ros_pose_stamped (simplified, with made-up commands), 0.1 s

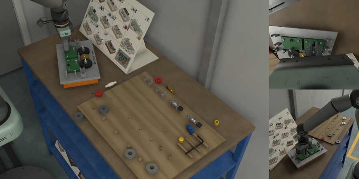R 453 111 94, 0 -1 -100, 24 97 -1, 9. Base. Camera -37 -1047 1040, 43 56 -71, 80 -60 0
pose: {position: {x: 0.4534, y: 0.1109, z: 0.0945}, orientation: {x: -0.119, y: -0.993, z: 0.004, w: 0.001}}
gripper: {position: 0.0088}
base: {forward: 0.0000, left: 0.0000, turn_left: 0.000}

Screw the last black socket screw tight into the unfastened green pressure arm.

pose: {position: {x: 0.4534, y: 0.1109, z: 0.0895}, orientation: {x: -0.119, y: -0.993, z: 0.004, w: 0.001}}
gripper: {position: 0.0000}
